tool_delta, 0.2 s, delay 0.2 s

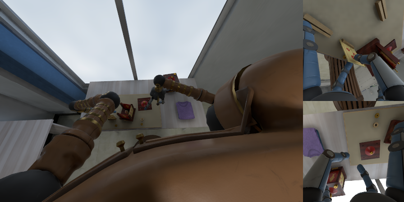R 53 838 419, 0 100 0, -67 0 74, 42, tips 0 -31 179, 142 0 161, 0 31 179, -146 0 158. L -457 973 313, 48 87 2, -5 0 100, 14, tips 0 16 179, 143 0 160, 0 -17 179, -146 0 157. Camera 1848, 0 90 44, 100 0 0

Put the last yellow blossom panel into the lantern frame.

R500500500500500500499t500500500i504500496m500499500 L500500500500500500486t500492500i503500498m500508500r501500501
